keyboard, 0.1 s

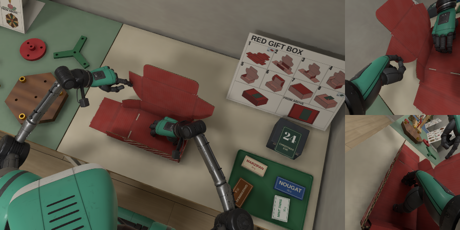R -5 1210 423, -1 100 1, -90 -1 44, 72, tips 15 2 124, 21 90 125, 4 89 125, -12 91 122, -28 91 108. L -192 1101 580, 19 98 8, -88 21 -43, 0, tips 33 -78 94, 29 -108 122, 5 -40 64, -10 -37 58, -22 -37 54. Base. Camera 1226, 2 92 40, 100 -2 0

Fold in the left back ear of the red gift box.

R> x1 L> a4 f2 w7 e2
